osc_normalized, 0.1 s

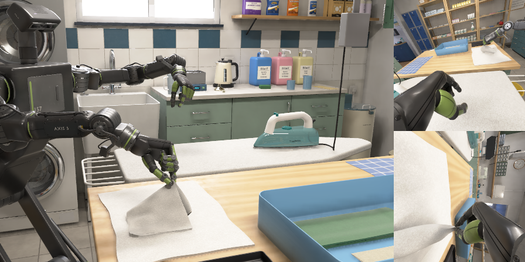R 769 -237 96, 67 -27 -70, 39 92 1, 0, tips 9 41 123, 17 53 124, 7 45 63, -10 43 56, -22 42 51. L 469 322 185, -5 -45 -89, -91 38 -14, 17, tips 15 -24 124, 15 -69 125, 6 -43 74, -10 -40 66, -21 -39 60. Camera 1248 -1046 462, -44 87 -24, 89 45 1

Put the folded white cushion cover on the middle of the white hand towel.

[0.033, 0.099, -0.076, -0.061, 0.021, 0.017, 1.00, 0.000, 0.000, 0.000, 0.000, 0.000, 0.000, 0.000, 0.000, 0.000, 0.000, 0.000, 0.000, 0.000, 0.000, 0.000, 0.004, 0.003, -0.002, 0.000, 0.000, 0.000, 0.64, 0.000, 0.000, 0.000, 0.000, 0.000, 0.000, 0.000, 0.000, 0.000, 0.000, 0.000, 0.000, 0.000, 0.000, 0.000]
